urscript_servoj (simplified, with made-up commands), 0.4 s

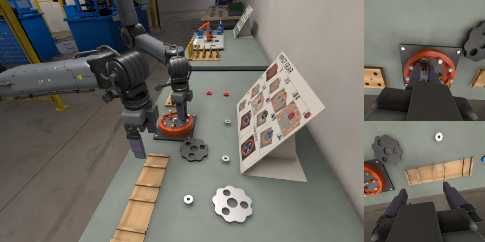R joints -24 13 -15 123 44 -98 -24, 270 -255 157, 0 0 -100, 0 -100 0, 94. L joints 0 5 -36 88 -36 -83 64, 317 21 59, 0 0 -100, -12 -99 0, 22. Torso joints 680. Base. Camera 465 -614 506, -19 78 -59, 98 18 -7
right: servoj([-0.4229, 0.2345, -0.2630, 2.1407, 0.7668, -1.7125, -0.4236])
right: rq_move(0)
left: servoj([-0.0018, 0.0829, -0.6293, 1.5298, -0.6214, -1.4572, 1.1250])
left: rq_move(196)
set_torso([0.680])
set_base([0.000, 0.000, 0.0000])

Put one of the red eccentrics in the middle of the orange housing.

right: servoj([-0.4227, 0.2342, -0.2642, 2.1405, 0.7668, -1.7121, -0.4227])
left: servoj([-0.1089, -0.0070, -0.3988, 1.7226, -0.7441, -1.6396, 0.9604])
left: rq_move(141)
set_base([0.000, 0.000, -0.0001])
